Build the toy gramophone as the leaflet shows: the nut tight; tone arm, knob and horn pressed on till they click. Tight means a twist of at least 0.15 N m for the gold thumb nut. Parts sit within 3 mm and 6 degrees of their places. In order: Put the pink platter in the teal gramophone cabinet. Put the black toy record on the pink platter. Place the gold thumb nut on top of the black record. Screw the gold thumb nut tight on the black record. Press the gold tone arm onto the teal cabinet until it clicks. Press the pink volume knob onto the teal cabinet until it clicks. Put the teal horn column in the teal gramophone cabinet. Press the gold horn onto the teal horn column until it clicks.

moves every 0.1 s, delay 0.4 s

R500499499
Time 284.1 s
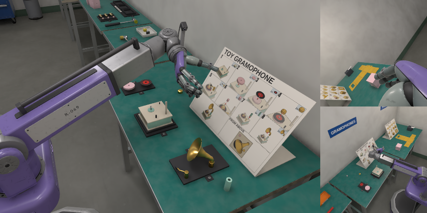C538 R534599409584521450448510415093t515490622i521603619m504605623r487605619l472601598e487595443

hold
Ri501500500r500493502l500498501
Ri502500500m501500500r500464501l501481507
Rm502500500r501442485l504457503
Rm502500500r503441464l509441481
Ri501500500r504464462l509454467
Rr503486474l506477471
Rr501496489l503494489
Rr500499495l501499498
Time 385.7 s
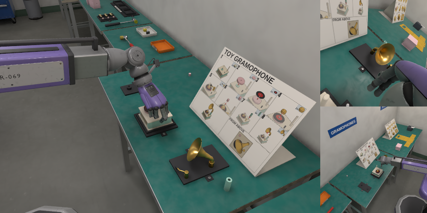C538 R500647418503599512569507428032t515524622i524571623m506571623r492532578l482532570e454592414

R518501447506474495500
R518501447505474496500
R519502447505475496500
R519506448505475495500
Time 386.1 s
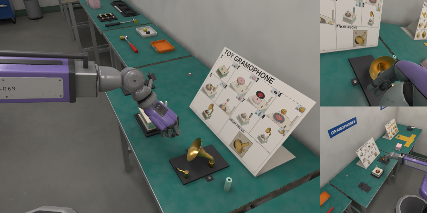C538 R506648398502598520590508457032t515524622i524571623m506571623r492532578l482532570e455593387

R517511454505476495500
R512518470504479496500
R506521487503485498500
R501516497502491499500
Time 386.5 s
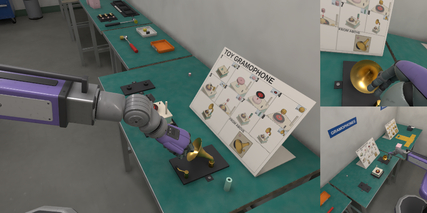C538 R513649377498596528600505491032t515524622i524571623m506571623r492532578l482532570e463596360

hold
hold
hold
hold
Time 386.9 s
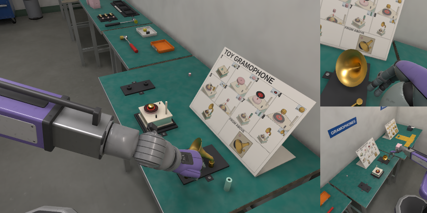C538 R518656367494595532598500517032t515524622i524571623m506571623r492532578l482532570e470604347

hold
R500500501
hold
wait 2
R501507504t500503500i500496500m500497500
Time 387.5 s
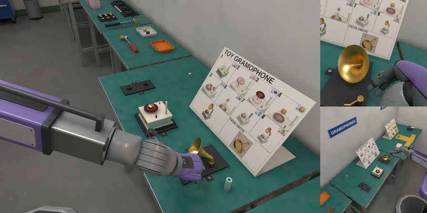C538 R517657367494594532598500519032t515524622i524571623m506571623r492532578l482532570e470604346

R502514508t500505499i499495500m500498500
R504520510t501514496i499491498m500493498r500499497l501499498
R504519508t500501500i500499500m500498500r499500500l501500501
R504516507
R502512505r500500501
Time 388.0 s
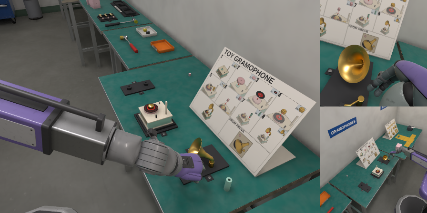C538 R518659369494594532598500519029t515526622i524569623m506570623r492532578l482532570e471606348

R501506503i500501500
hold
hold
hold
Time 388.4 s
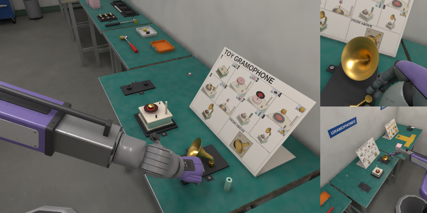C538 R520666372494594532598500519023t515529622i524567623m506567623r491532578l482532570e473612350

R500500499t500504500i500495500m500497500
R499501499499501500500t500505500i500494499m500495500
Rt500505500i500494499m500495500
R499499500500500500500t500504500i500496499m500495500
R500499500t500504500m500496500
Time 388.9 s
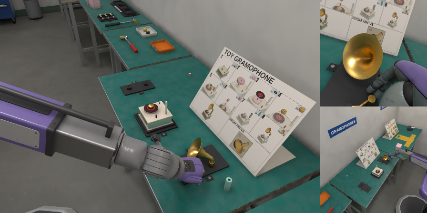C538 R520667372494594532598500519023t515529622i524566623m506567623r491531579l482532571e473613350

Rm500497500
hold
Rt500499500
hold
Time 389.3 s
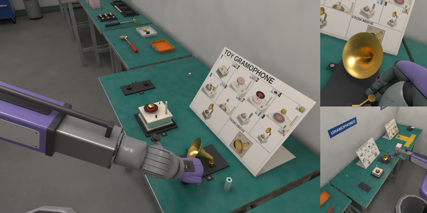C538 R520667372494595532598500518011t515534622i524560622m506560623r491531579l482532571e473613351

Rt500505498i500503500m500498499r500500499
Rt501510497i499501500m500495498r500499496l501500497
R500498500t500508498m500497499l502499496
R500495500t500506498m500497499r500499496
R500492500t500507497m500496498r500499496l501499496
